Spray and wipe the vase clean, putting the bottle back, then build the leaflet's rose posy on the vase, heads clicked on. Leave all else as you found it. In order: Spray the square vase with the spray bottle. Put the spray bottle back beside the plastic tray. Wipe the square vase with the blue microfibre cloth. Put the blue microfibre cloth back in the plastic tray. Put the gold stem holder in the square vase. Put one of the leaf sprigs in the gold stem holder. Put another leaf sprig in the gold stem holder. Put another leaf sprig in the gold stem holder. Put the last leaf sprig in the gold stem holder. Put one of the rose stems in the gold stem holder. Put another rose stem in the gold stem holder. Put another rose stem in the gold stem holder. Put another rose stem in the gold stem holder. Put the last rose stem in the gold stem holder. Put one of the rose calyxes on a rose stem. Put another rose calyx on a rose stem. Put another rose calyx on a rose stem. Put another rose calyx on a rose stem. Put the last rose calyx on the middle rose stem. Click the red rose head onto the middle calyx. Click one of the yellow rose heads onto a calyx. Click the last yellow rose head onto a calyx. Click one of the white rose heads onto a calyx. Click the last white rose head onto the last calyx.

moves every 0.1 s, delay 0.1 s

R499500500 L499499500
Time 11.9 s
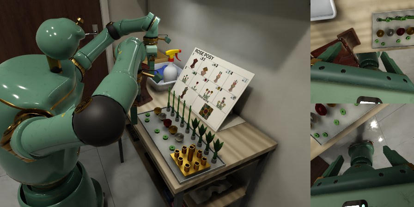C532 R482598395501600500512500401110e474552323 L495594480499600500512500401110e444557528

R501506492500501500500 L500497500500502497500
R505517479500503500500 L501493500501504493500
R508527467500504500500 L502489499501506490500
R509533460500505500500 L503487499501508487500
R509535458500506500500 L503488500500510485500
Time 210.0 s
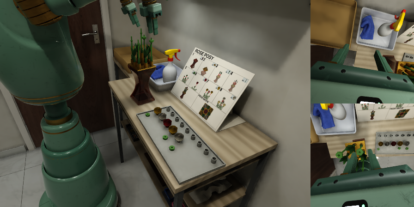C532 R500551492514598511558501419031e495489417 L470559576534593516542500409070e381518578

R520513450499500500500
R515518449
R510524451
R506529453
R504533455
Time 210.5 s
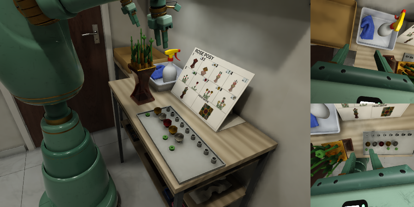C532 R508561466514598511558500419038e498495391 L470559576534593516542500409070e381518578

R503536457500501500500
R501539460
R500540462
R500542464
R501543466e490518477
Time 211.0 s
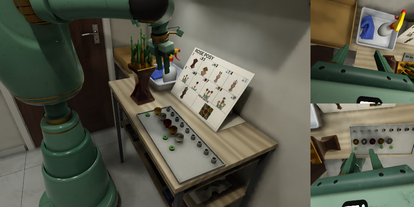C532 R510581445514598511558500418038e495507371 L470559576534593516542500409070e381518578

R500544467499501500500
R500544467
R500545468
R501546469
R501547470
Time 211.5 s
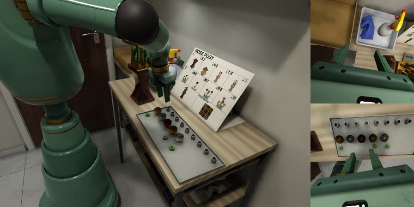C532 R511605428514599509557500418038e490517360 L470559576534593516542500409070e381518578

R501545471
R501544472501501500500
R501541476e499512502
R501533485e501511505
R502523494e502510507
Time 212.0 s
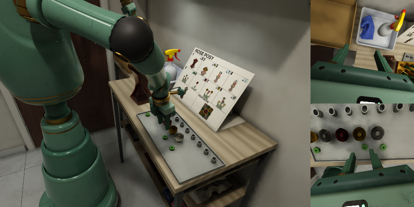C532 R511629414514599510557500418038e487525358 L470559576534593516542500409070e381518578

R500512498
R500503499
R500499500
hold
R500501501
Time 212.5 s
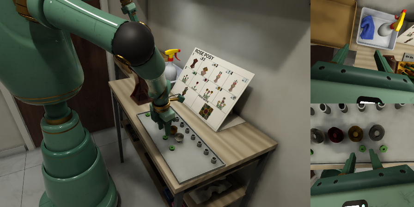C532 R512634413514598510557500418038e487527359 L470559576534593516542500409070e381518578

R502509501
R503517502
R503518502
R502513502
R501509500
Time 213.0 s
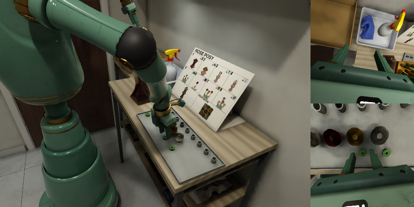C532 R513640414514599510557500418038e489531363 L470559576534593516542500409070e381518578

R501507500
R500505500
hold
hold
R500499500
R500499500500500500462
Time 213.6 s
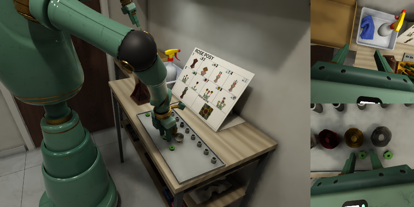C532 R513643414514598510557500418038e489533365 L470559576534593516542500409070e381518578

hold
hold
hold
R500494500
R500485500
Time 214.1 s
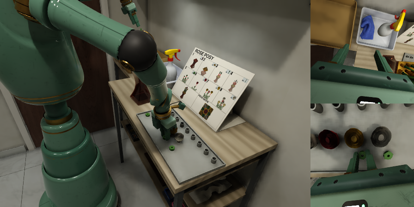C532 R513643414514599510557500418020e489533365 L470559576534593516542500409070e381518578

R499476504
R498470511
R498463518
R497457524e505481501
R496454528
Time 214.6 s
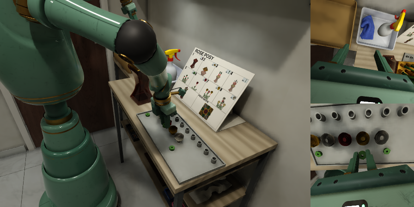C532 R513627419514598510557500418020e489527361 L470559576534593516542500409070e381518578

R495453529499499500500
R493454530
R492454531
R491456533500500501500
R489457534
